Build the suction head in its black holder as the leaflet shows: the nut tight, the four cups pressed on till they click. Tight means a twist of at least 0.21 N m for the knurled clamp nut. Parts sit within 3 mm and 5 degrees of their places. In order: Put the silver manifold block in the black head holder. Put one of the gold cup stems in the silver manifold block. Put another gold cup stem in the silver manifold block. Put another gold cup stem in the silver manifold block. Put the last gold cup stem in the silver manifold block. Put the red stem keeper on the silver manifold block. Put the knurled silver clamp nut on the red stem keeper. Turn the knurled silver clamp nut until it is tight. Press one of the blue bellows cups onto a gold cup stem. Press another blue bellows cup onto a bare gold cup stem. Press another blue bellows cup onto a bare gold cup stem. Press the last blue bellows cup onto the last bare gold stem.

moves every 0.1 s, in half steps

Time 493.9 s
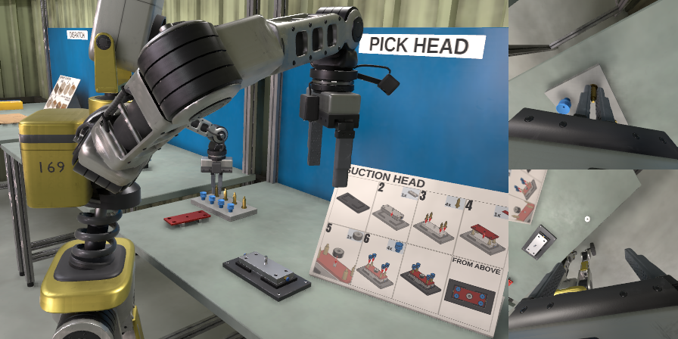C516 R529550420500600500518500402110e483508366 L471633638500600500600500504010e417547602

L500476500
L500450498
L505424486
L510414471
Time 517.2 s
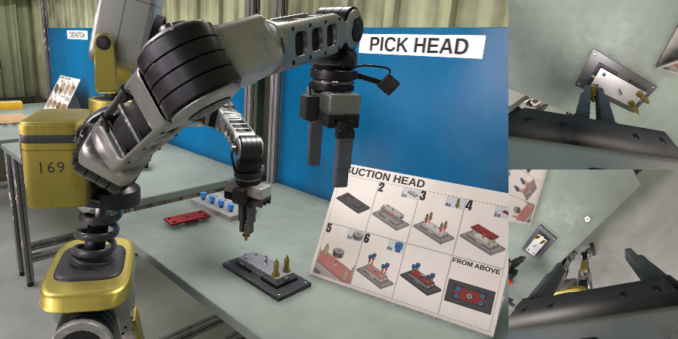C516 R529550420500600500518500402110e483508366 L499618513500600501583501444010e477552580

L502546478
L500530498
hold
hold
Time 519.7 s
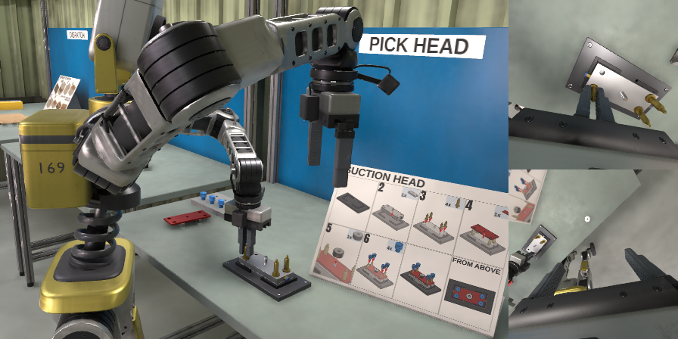C516 R529550420500600500518500402110e483508366 L499629510500600500582500443015e479559577

hold
hold
hold
hold
L500478500
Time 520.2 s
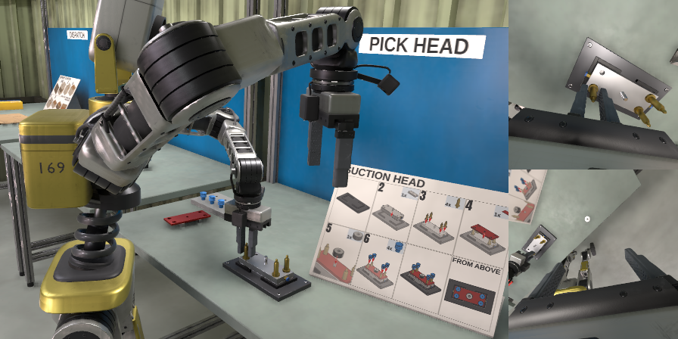C516 R529550420500600500518500402110e483508366 L499629510500600500582500443021e479559577

L500454504
L500438528500502500500
L498440556
L498462584500504500500
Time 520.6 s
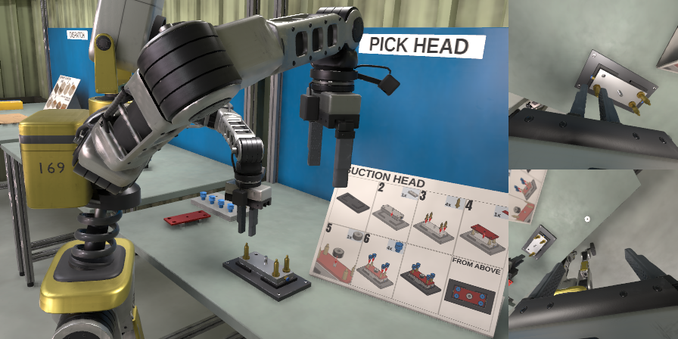C516 R529550420500600500518500402110e483508366 L499617518500600500582500443021e474552583

L497488600500504500507
L496498606500504500500
L498500608500504502500
L498500608502504502500
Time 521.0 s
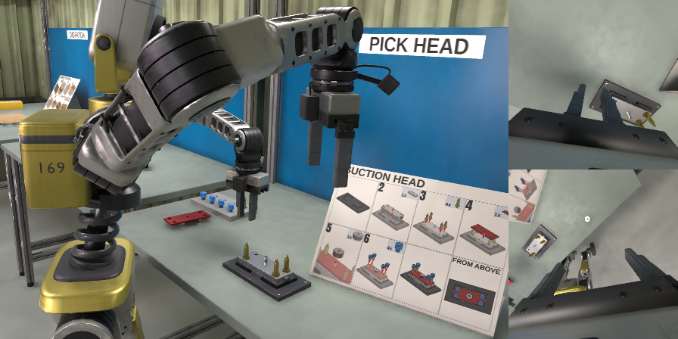C516 R529550420500600500518500402110e483508366 L498616541500600499580500440028e456550595

L498500608502504500500
L496500608502506500500
L496500608
L496502608500504500500
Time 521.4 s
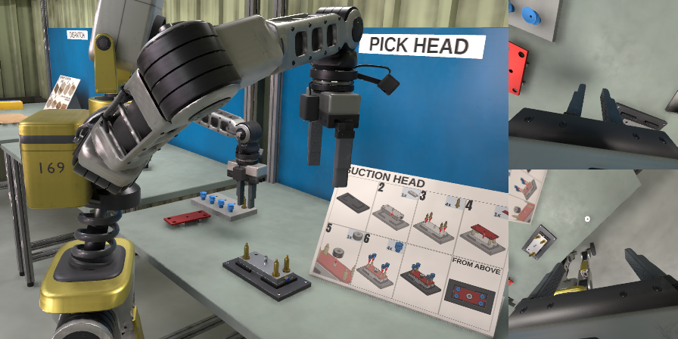C516 R529550420500600500518500402110e483508366 L498616564500600500578500437028e439548601

L498502608500504500500
L498500608500506500500
L498498608
L496500608502504500500
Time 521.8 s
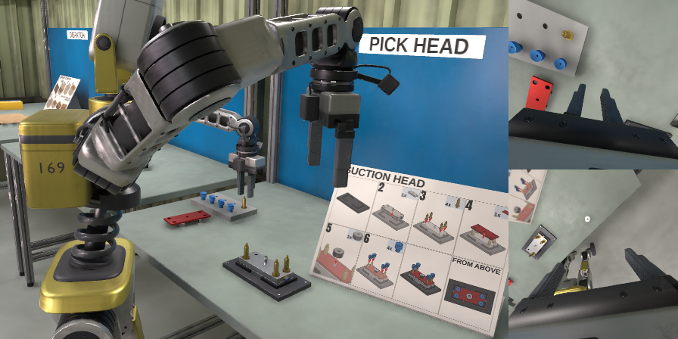C516 R529550420500600500518500402110e483508366 L497616587500600499576500435028e429547602

L496502606502506500500
L496506606
L497512598500504500500
L497526568e506498502
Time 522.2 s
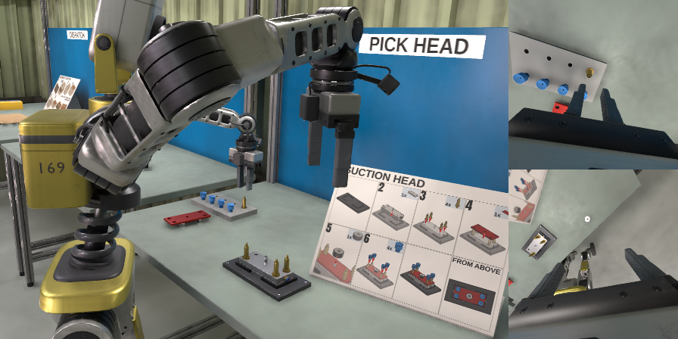C516 R529550420500600500518500402110e483508366 L496618609500600499574500432028e426547602

L500534532
L501524510
hold
hold
hold
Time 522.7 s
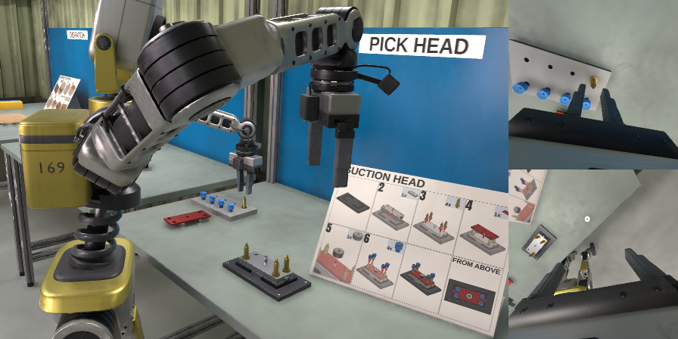C516 R529550420500600500518500402110e483508366 L496622611500600500573500432028e428547602

L502514500
L502528500
L500538498
L500536498
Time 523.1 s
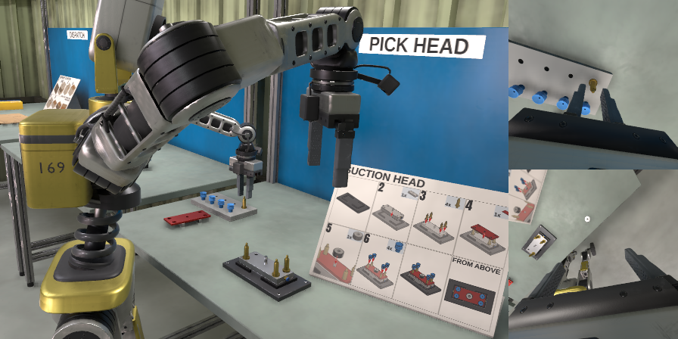C516 R529550420500600500518500402110e483508366 L496627611500600500574500432028e429548602

L500534500
L500528500
L498518500
L500506500
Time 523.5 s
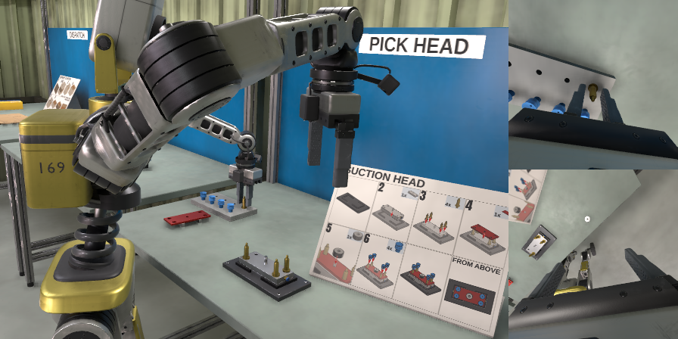C516 R529550420500600500518500402110e483508366 L496633611500600500574500432028e431550602

hold
L500500500500500500472
hold
hold
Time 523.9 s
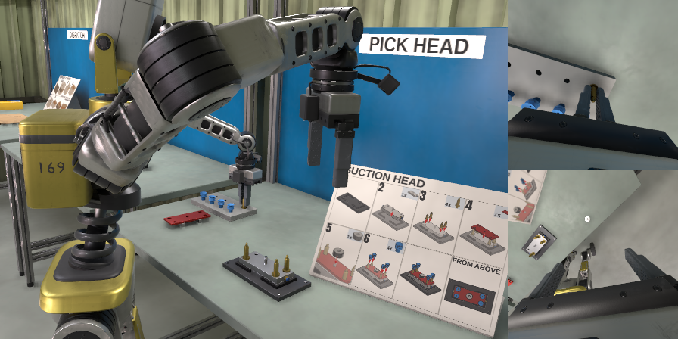C516 R529550420500600500518500402110e483508366 L496633611500600500574500432010e431550602

hold
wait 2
L500476500
L500450498
L502422496
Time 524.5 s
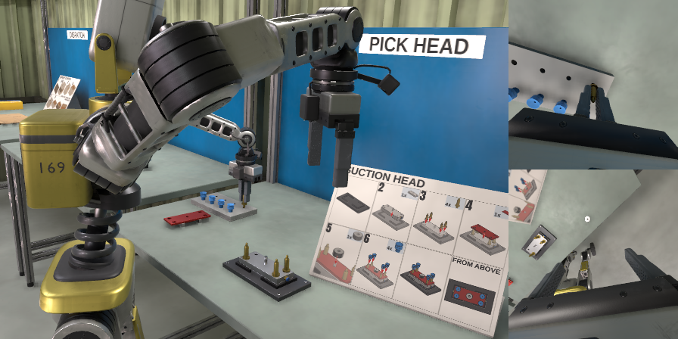C516 R529550420500600500518500402110e483508366 L496630611500600500574500432010e429549602

L503410490
L505418462500502502500
L505438430
L509466408500504500500
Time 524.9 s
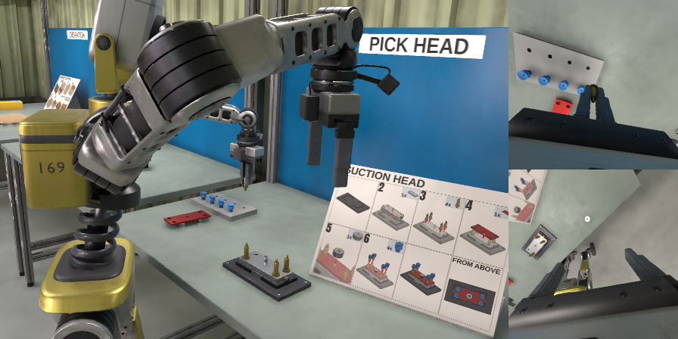C516 R529550420500600500518500402110e483508366 L497612603499600500573501432010e426546602

L512488399
L510500392498504500500e530496500
L510502392e540494499
L510500392500504500500
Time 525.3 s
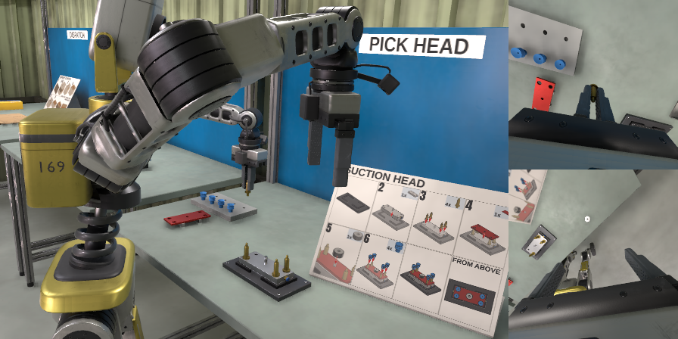C516 R529549420500600500518500402110e483508366 L499610580500600500571500430010e431545602

L510500394500504500500
L510500394498504500500
L510500394498504502500
L512500393500504500500
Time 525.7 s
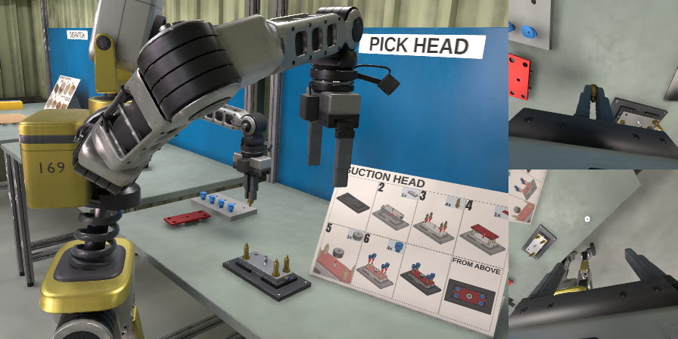C516 R529549420500600500518500402110e483508366 L501610558499600500569500428010e444546600

L512500393500504500500
L510500392498504500500e583498466
L510500394498504500500
L510500394500504500500
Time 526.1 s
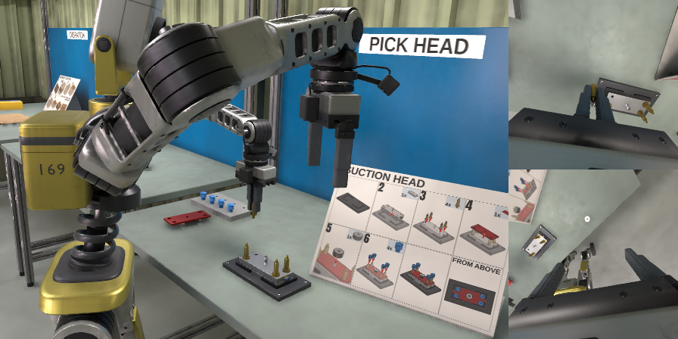C516 R529550420500600500518500402110e483509366 L504611535499600500567501426010e462546592

L512506399500504500500
L508534416498504500500
L507560438
L502564468
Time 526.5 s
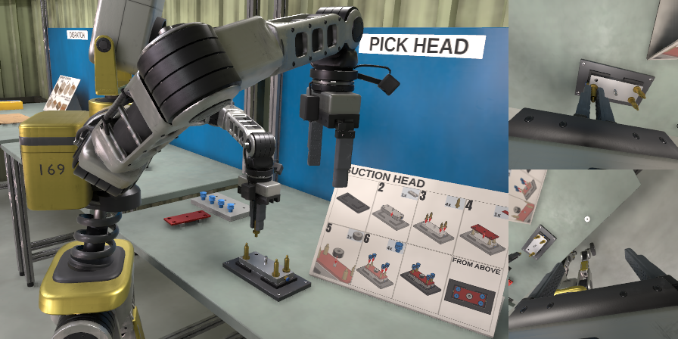C516 R529550420500600500518500402110e483509366 L505617517499600500565501424010e476551581

L501552490
L500530500
hold
hold
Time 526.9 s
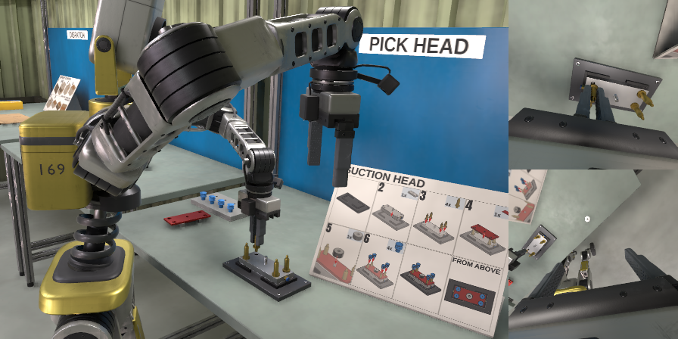C516 R529550420500600500518500402110e483509366 L506624515499600499565500424010e477555580

hold
L500502502
L500506502
L500510500
L500510500
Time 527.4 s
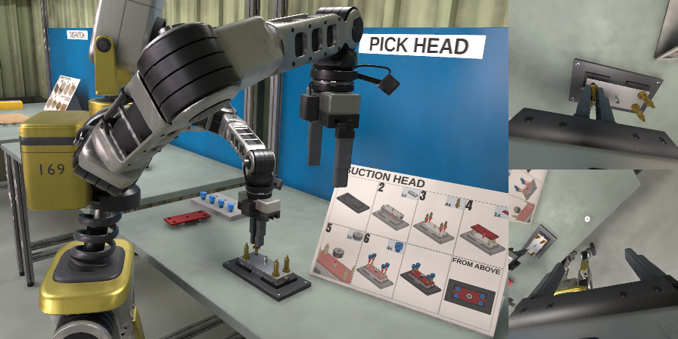C516 R529550420500600500518500402110e483509366 L506625516499600500565500424010e477555580

L500510500
L500510500
L500512500
L500512500
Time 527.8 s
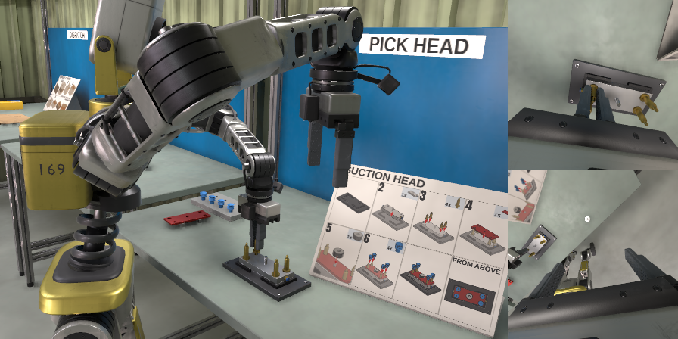C516 R529550420500600500518500402110e483509366 L506628516499600500565500424010e477556580

L500510500
L500508500
L500508500
hold
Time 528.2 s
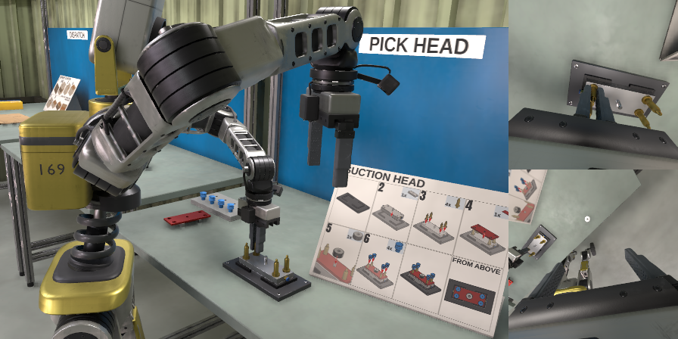C516 R529549420500600500518500402110e483509366 L506629516499600500565500424010e477557580

hold
L500500500
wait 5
L500500500500500500514
L500500500500500500511
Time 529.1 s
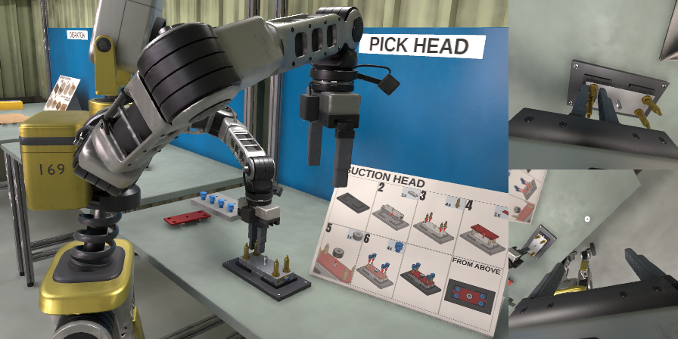C516 R529550420500600500518500402110e483509366 L506629516499600500565500424024e477557580

hold
hold
hold
hold
L500478500
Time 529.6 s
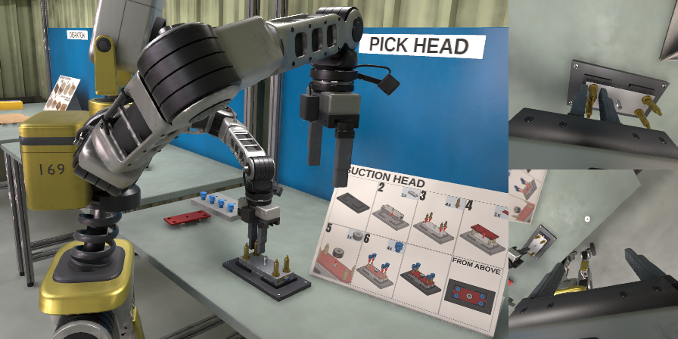C516 R529550420500600500518500402110e483509366 L506629516499600500565500424021e477557580

L498454504
L492438523
L482440549500502500500
L474460574
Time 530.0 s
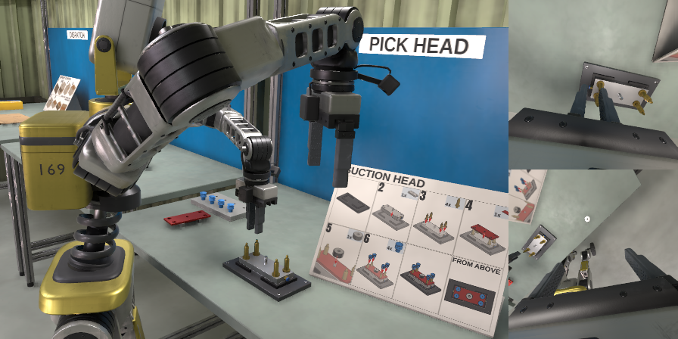C516 R529550420500600500518500402110e483509366 L503617523500600499564500424021e472551585

L467486592502502500540
L467500600502502502540
L467500600500504500540
L465500600500504500515
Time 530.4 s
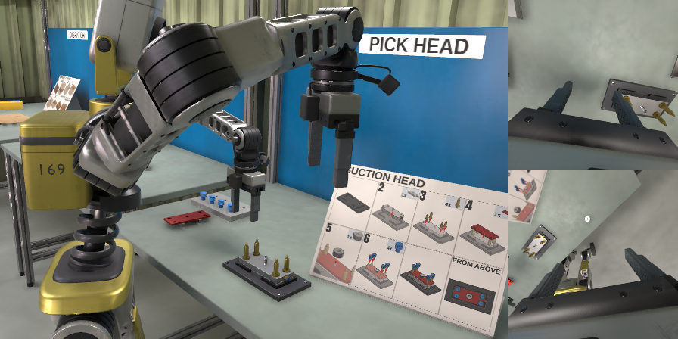C516 R529550420500600500518500402110e483509366 L496616544500600499563500422076e453549597

L461500597
L455500595500502502500
L447500590500502500500
L436502581502502500500
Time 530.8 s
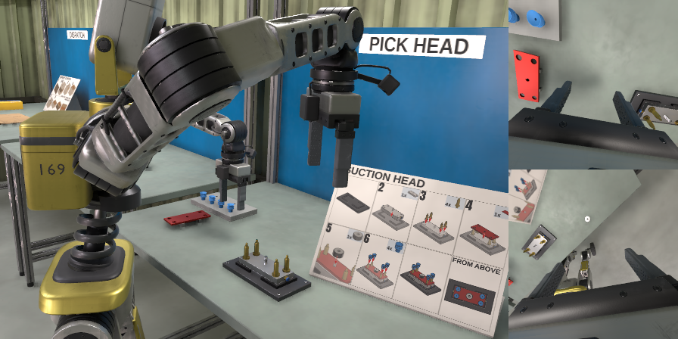C516 R529550420500600500518500402110e483509366 L486616564500600499562499421076e429548602

L426500575502504500500
L419500566
L414500558500502500500
L410500553500502500500e384494465
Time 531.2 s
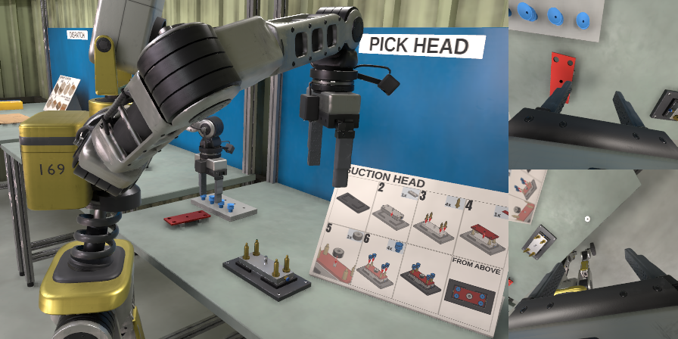C516 R529550420500600500518500402110e483509366 L468616577500600500560499420076e404545599

L412502552502502500500e389498458
L418522546502502500500
L431542539500502502500
L458550523500502502500
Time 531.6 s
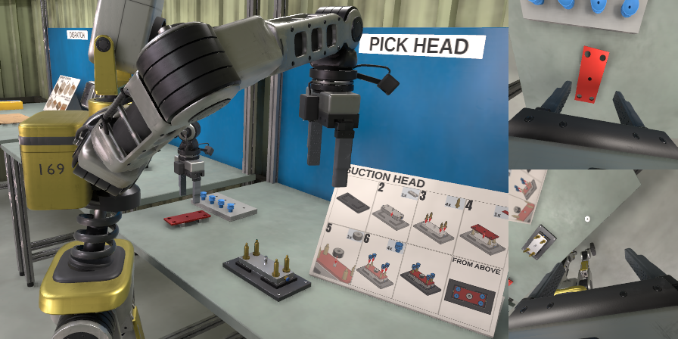C516 R529549420500600500518500402110e483508366 L452622586500600500559500419076e385544591

L485544509
L498526502
hold
L500500500
hold
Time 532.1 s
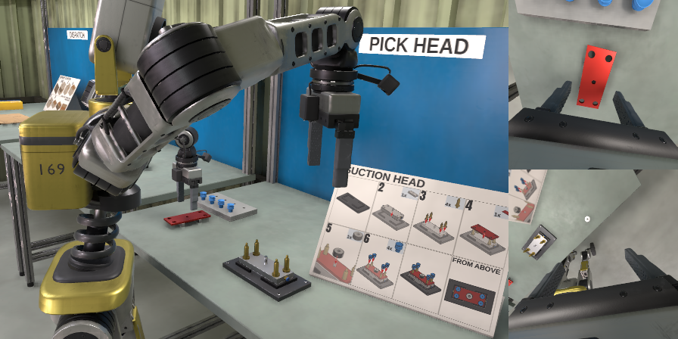C516 R529550420500600500518500402110e483509366 L451627587500600500558500419076e385543591

L502502500
L502514500
L500528500
L500538500e513510509
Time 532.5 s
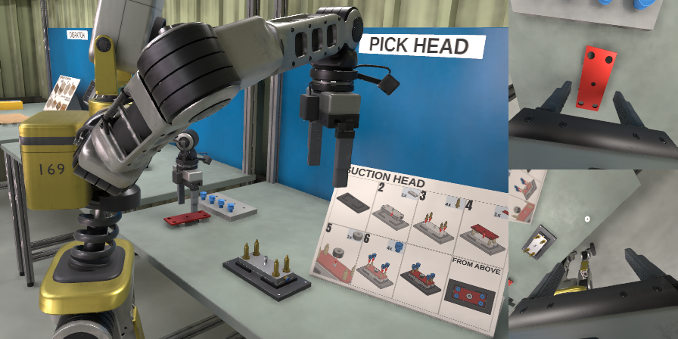C516 R529550420500600500518500402110e483509366 L451630587500600500558500419076e387543592

L502542500e519512511
L502538500
L500530500
L498518500
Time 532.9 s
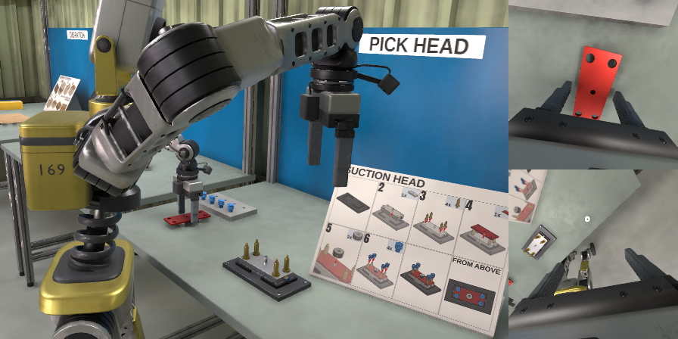C516 R529549420500600500518500402110e483509366 L451638587500600500558500419076e391545594

hold
hold
L500498500500500500460
L500498500500500500460
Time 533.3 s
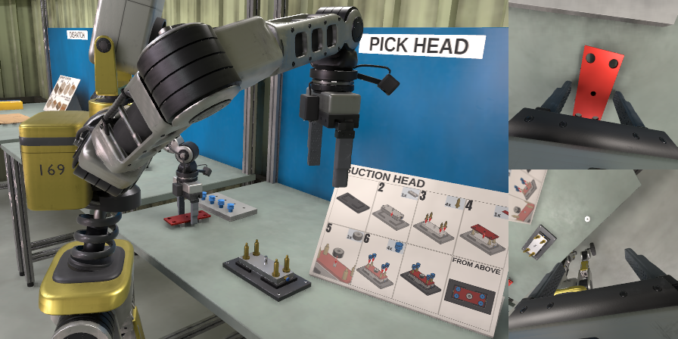C516 R529550420500600500518500402110e483509366 L451638587500600500558500419071e391545594

L500500500500500500460
L500500500500500500490
L500500500500500500490
L500500500500500500490
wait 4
L500476500
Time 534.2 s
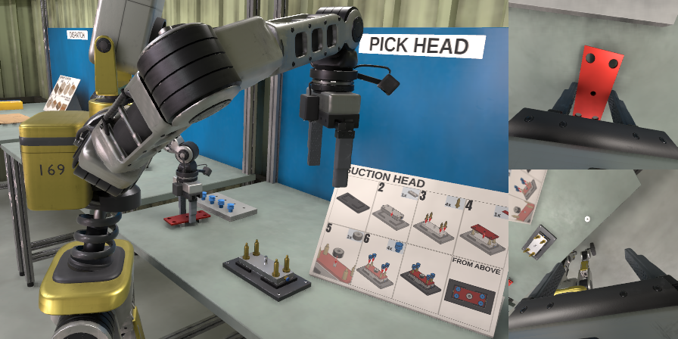C516 R529550420500600500518500402110e483509366 L451638587500600500558500419056e391545594

L502448500
L506420496500502500500
L515408489500508500500e475502484
L538422473500518500500
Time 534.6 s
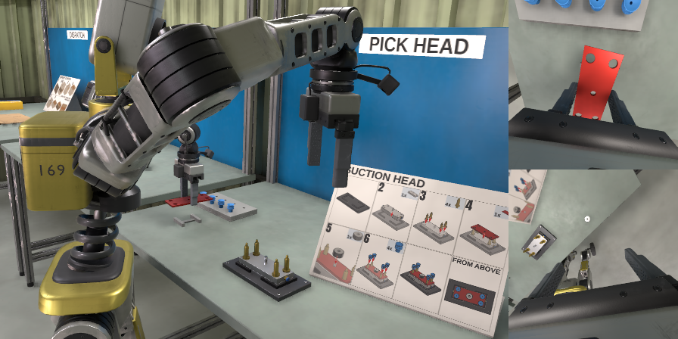C516 R529550420500600500518500402110e483509366 L454621585500600500555500417056e385544591

L561448456500530500500
L576474447500536502500
L580492444500538500500
L582500444500538500500
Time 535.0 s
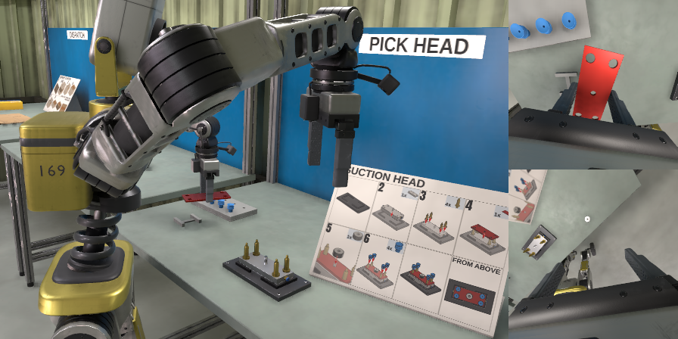C516 R529549420500600500518500402110e483509366 L470616574500600501531501405056e401546599

L580500444500538500500
L577500441500538500500
L573500439500538498500e610502508
L567500435498538498500
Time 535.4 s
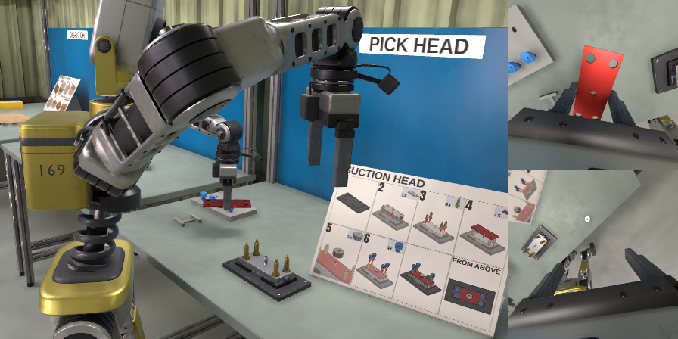C516 R529549420500600500518500402110e483509366 L486616561500600501503501400056e426548602

L561498430498538498500
L552500424500538500500
L546498417500538500500
L541498413500538500500
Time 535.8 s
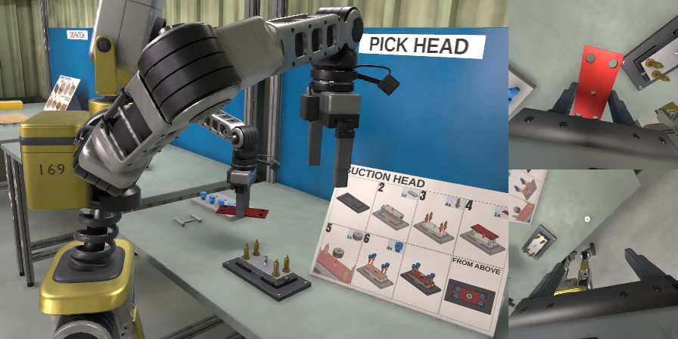C516 R529550420500600500518500402110e483509366 L497616545500600501475500403056e448549599

L535500410498538500500
L531500410498538500500e590502452
L531498408500538500500e590498445
L531498408500538498500e585502438
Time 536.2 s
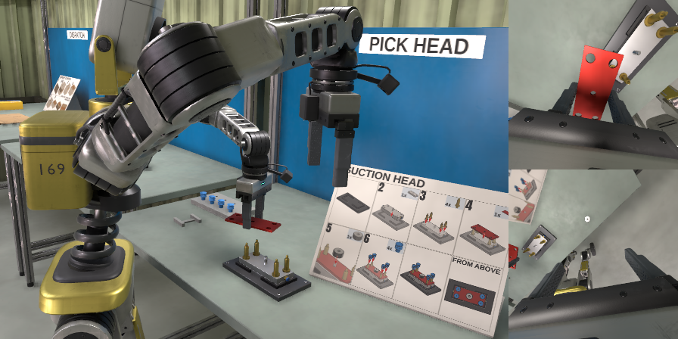C516 R529550420500600500518500402110e483508366 L504616525499600501449500414056e467549589

L531500408498538500500e577506434
L531500408498538500500e571506429
L530502414500536498500e563506428
L523510434500528498500e544506445
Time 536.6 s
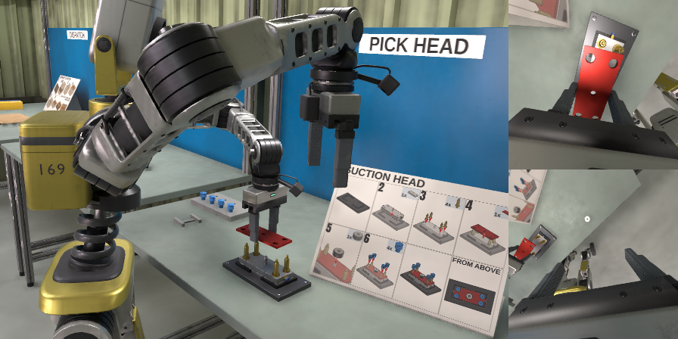C516 R529550420500600500518500402110e483509366 L510617506500600501428501431056e483551574

L515516457498518500500
L506512478498508500500
hold
hold
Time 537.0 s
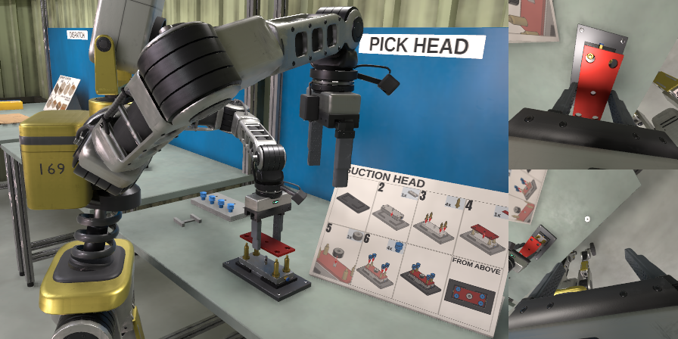C516 R529550420500600500518500402110e483508366 L511619502500600500424500435056e487552569

hold
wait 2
L500504500
L500508500
L500510500
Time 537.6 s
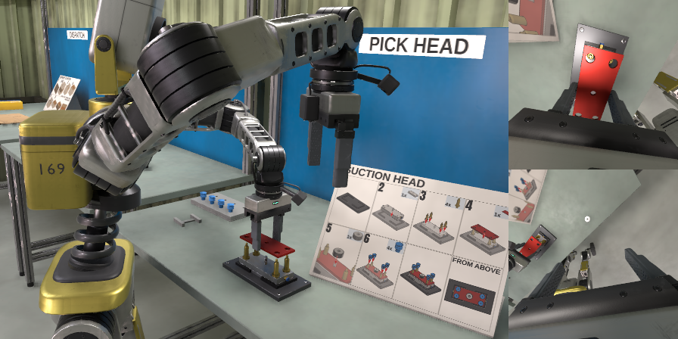C516 R529550420500600500518500402110e483508366 L511620502500600500424500435056e487552569

L500510500
L500510500
L500510500
L502510500
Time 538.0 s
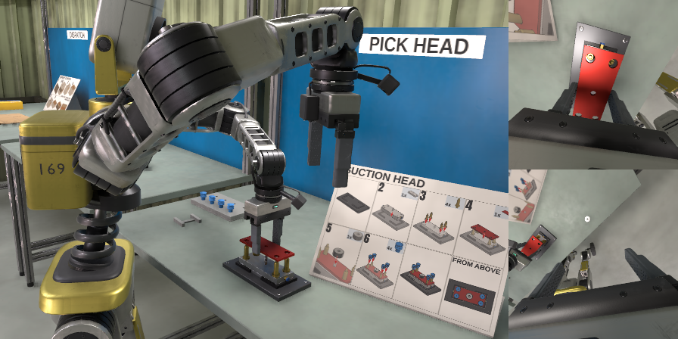C516 R529550420500600500518500402110e483508366 L511622502500600500424500435056e486554569

L500508500
L500508500
L500510500
L500510500
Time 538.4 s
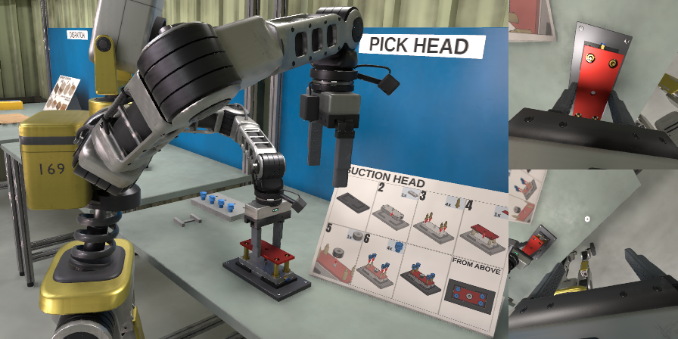C516 R529550420500600500518500402110e483508366 L511624502500600500424500435056e486555568

L498510500
L500510500
L500510500
L500510500
